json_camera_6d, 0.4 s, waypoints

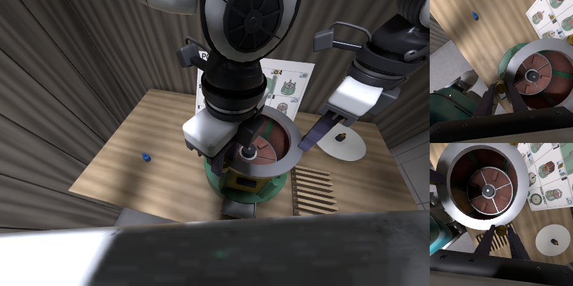R 232 -8 353, 0 56 83, 70 -59 40, 37. L 19 43 318, -1 56 83, 64 -64 43, 37. Base. Head -3 56. Camera 523, 0 -56 -83
{"right": {"position": [0.232, -0.008, 0.353], "rotation": [-0.713, -0.581, 0.393, 0.702, -0.587, 0.404], "gripper": 0.037}, "left": {"position": [0.019, 0.043, 0.318], "rotation": [-0.769, -0.533, 0.353, 0.640, -0.636, 0.431], "gripper": 0.037}, "base": [0.000, 0.000, 0.000], "head": [-0.052, 0.977]}

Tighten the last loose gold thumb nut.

{"right": {"position": [0.233, -0.008, 0.353], "rotation": [-0.712, -0.582, 0.393, 0.702, -0.587, 0.404], "gripper": 0.000}, "left": {"position": [0.019, 0.043, 0.318], "rotation": [-0.768, -0.534, 0.353, 0.640, -0.636, 0.431], "gripper": 0.004}, "base": [0.000, 0.000, 0.000], "head": [-0.050, 0.976]}
